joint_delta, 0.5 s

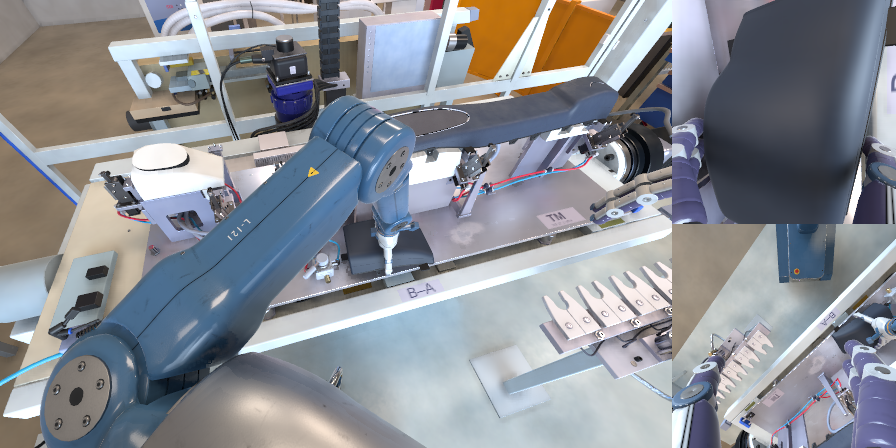R joints 161 0 86 0 -74 -90, 547 -225 455, 0 0 -100, 0 100 0, 126, tips 0 -75 146, 12 74 147, -12 74 147. L joints 113 -14 86 -24 -10 71, 632 157 46, 30 9 -95, -78 -55 -30, 126, tips 0 88 137, 12 -87 138, -12 -88 138. Torso joints 843. Camera 147 38 748, 54 31 -78, 49 -87 -1

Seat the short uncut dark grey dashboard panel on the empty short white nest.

R499499499501500500500 L442448333479215555500t500510492i500489493m500491494
